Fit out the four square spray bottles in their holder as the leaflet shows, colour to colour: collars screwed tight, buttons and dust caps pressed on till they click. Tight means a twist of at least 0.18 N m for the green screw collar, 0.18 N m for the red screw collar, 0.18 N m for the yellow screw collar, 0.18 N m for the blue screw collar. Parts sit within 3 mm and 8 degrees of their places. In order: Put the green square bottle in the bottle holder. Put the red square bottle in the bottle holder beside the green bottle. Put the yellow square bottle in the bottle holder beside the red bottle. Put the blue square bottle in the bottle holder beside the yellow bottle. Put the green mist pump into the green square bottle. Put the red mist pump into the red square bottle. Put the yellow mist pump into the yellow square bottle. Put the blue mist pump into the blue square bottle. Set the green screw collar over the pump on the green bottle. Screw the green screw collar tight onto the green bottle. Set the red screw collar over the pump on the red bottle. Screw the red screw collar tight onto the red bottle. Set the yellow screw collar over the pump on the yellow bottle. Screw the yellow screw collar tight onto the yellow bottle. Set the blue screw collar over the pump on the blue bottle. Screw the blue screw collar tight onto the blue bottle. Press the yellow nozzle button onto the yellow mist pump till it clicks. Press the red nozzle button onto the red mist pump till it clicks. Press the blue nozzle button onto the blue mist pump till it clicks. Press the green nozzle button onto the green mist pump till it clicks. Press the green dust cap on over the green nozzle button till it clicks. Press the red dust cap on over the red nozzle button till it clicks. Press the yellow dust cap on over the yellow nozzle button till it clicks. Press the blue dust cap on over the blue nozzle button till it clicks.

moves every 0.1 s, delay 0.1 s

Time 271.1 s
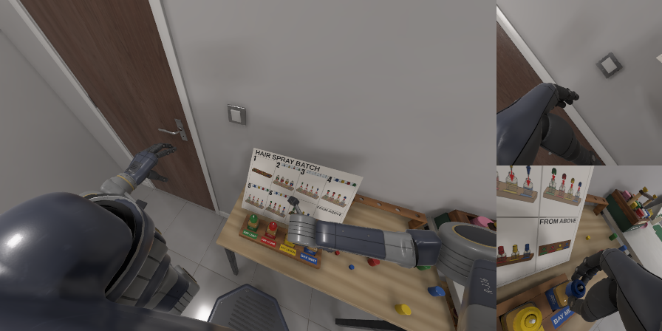C548 R565655296500600499598500521022t515529624i524566625m506566625r490544556l478542551e608584267 L432609347526571566474571434096t515512623i521394624m504394625r487393622l472396602e457634257

R500500499500470500500t500497500i500503500m500503500e513478497
R501500499500456501500t500496500i500504500m500504500
R501499498500450501500t500495500i500504500m500505500r500499502l500499501e522457488
R500499498500448500500t500496500r500498506l501498505
R500500499500447500500t500497500i499502500m500501500r500498504l501499504e525463471
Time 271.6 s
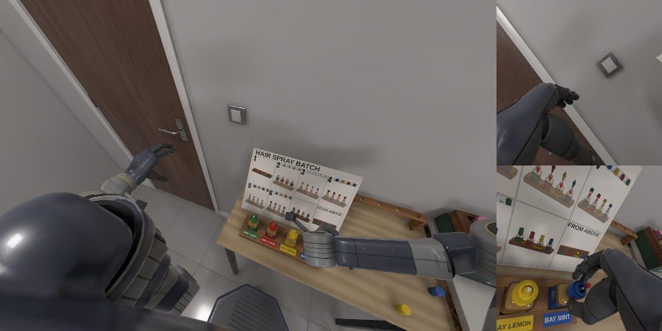C548 R565655296501600499571500571033t515524624i525571625m506572625r490543556l478542551e615572265 L432609347526571566474571434096t515512623i521394624m504394625r487393622l472396602e458634257

R500500499500448501500r500498506l501499506e528473457
R500499498501449501500r500499505e518463468
R500498499501448500500r500499505l500499504
R500499500500447500500r500500502
R500499500500447501500r500500501
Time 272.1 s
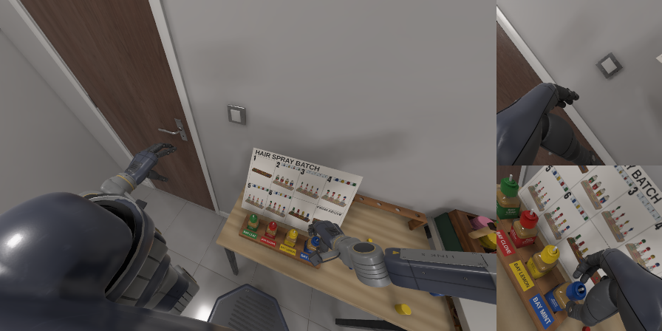C548 R565655296502600500480500598037t515521624i524573625m506573625r490540565l479539559e624551251 L432609347526571566474571435096t515512623i521394624m504394625r487393622l472396602e457634258

R501499500500447501500
R502500499500447500500
R502500500500447500500e494504514
R500499501500447501500e496515514
R499499500499447501500e496527516
